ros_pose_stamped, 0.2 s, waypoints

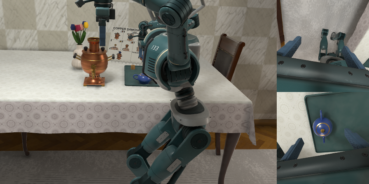R 105 -534 957, 1 0 -100, 9 -100 0, 110. L 352 224 1230, 0 0 -100, 0 -100 0, 110. Base. Camera 334 1353 1466, -11 -92 -37, -99 9 5
right_pose: {position: {x: 0.1050, y: -0.5344, z: 0.9568}, orientation: {x: -0.999, y: -0.043, z: -0.003, w: 0.000}}
right_gripper: {position: 0.1100}
left_pose: {position: {x: 0.3516, y: 0.2237, z: 1.2303}, orientation: {x: 1.000, y: 0.001, z: 0.000, w: 0.000}}
left_gripper: {position: 0.1100}
base: {forward: 0.0000, left: 0.0000, turn_left: 0.000}

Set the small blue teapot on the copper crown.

right_pose: {position: {x: 0.0878, y: -0.5336, z: 0.9229}, orientation: {x: -1.000, y: 0.009, z: -0.003, w: 0.001}}
left_pose: {position: {x: 0.3517, y: 0.2237, z: 1.2302}, orientation: {x: 1.000, y: 0.001, z: 0.000, w: 0.000}}
base: {forward: 0.0001, left: 0.0001, turn_left: 0.000}
